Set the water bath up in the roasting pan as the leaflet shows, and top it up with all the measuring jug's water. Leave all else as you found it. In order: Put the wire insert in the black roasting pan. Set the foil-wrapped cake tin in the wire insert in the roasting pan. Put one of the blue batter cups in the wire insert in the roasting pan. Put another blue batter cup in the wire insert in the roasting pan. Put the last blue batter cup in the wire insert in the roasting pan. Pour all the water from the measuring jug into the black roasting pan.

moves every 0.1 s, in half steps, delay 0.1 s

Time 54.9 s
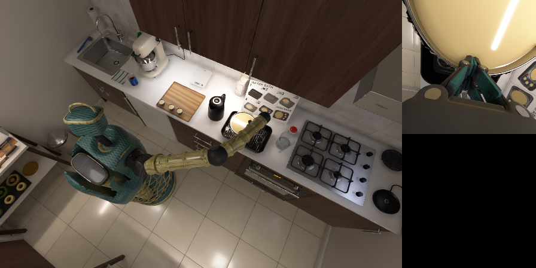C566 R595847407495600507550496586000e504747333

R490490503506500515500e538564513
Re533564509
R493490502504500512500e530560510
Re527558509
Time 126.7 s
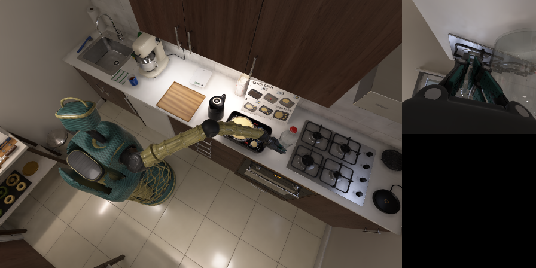C566 R647863365577550460546501589009e504766376

R497510501
R497504501
R497504501
hold
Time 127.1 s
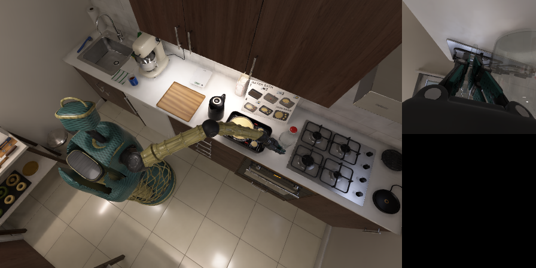C566 R647865365577550460546499589009e504768377

hold
hold
hold
hold
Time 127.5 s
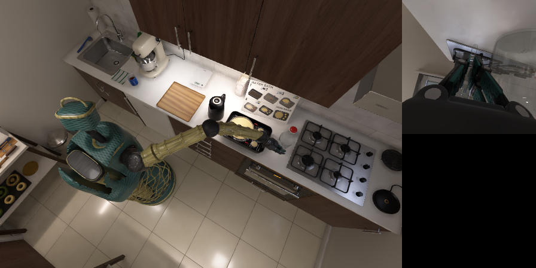C566 R647866365577550460546499589009e504768377

R497498501500500500500
hold
hold
hold
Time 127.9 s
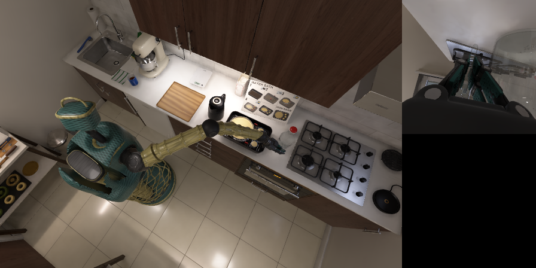C566 R647866365577550460546499589009e504767377

R500498500500500500521
hold
R498498499
hold
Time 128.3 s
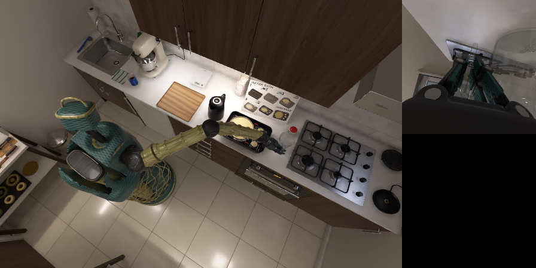C566 R647866365577550460547499589023e504768377

hold
R492494504
R485492506497500501500
R475484513
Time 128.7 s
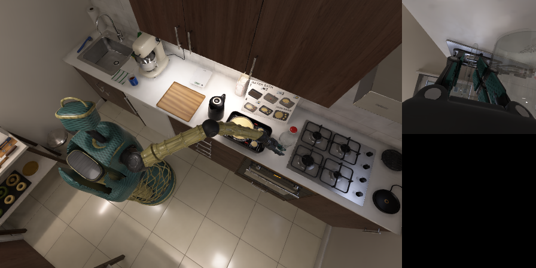C566 R646865366577550460546499589030e503766378

R464474519500500500504
R456466523500500500500
R451466521500500500508
R443462519e466442524
